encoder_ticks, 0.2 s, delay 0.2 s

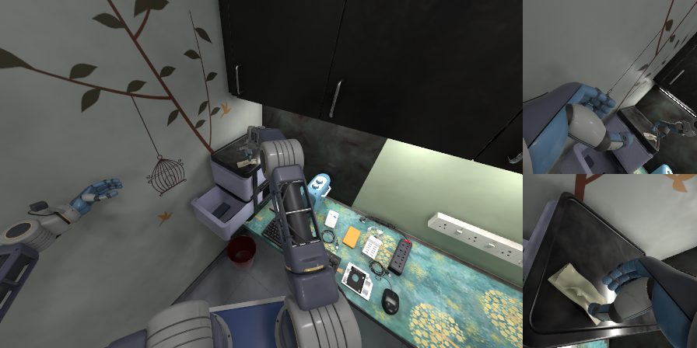R joints -5 52 1 60 7 29 -12, 922 -42 457, 3 0 -100, 98 22 3, 33, tips 13 15 104, 18 60 105, 3 62 105, -10 63 103. L joints 102 90 94 94 -4 43 5, 631 433 573, 32 -95 0, -95 -32 0, 44, tips 12 -11 104, 18 -68 106, 3 -68 105, -11 -68 102. Torso joints 759. Camera 147 -10 999, 75 -10 -65, -13 -99 0
1994,2641,2062,2734,2123,2382,1911,33,13,15,104,18,60,105,3,62,105,-10,63,103,3213,3069,3112,3120,2006,2534,2110,44,12,-11,104,18,-68,106,3,-68,105,-11,-68,102,759

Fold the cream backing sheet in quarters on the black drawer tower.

1971,2632,2005,2758,2124,2354,1986,20,13,22,104,18,55,105,3,55,105,-10,55,102,3213,3069,3112,3120,2006,2534,2110,44,12,-11,104,17,-68,106,3,-68,105,-11,-68,102,759
